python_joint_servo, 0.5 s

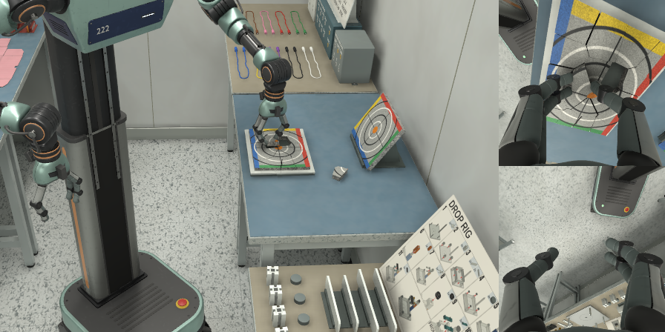R joints -39 53 137 40 -84 -65, 235 -320 165, 0 2 -100, -19 98 2, 70, tips 0 -44 146, 12 43 147, -12 43 147. L joints -29 41 107 38 -75 -102, 272 403 51, -1 -2 -100, 41 91 -2, 25, tips 0 21 145, 12 -20 146, -12 -21 146. Torso joints 929. Base. Camera 1314 -834 1111, -54 60 -59, 72 69 4
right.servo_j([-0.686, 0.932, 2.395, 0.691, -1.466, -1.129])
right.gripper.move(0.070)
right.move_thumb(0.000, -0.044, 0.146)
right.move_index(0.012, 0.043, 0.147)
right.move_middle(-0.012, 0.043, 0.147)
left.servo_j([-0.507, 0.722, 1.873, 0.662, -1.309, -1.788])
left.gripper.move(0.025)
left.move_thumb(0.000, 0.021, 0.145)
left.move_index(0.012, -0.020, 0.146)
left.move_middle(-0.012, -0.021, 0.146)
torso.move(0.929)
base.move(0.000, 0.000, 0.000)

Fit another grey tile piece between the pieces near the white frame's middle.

right.gripper.move(0.071)
left.servo_j([-0.498, 0.706, 1.867, 0.651, -1.316, -1.788])
left.gripper.move(0.010)
left.move_thumb(0.000, 0.011, 0.142)
left.move_index(0.012, -0.013, 0.144)
left.move_middle(-0.012, -0.012, 0.144)
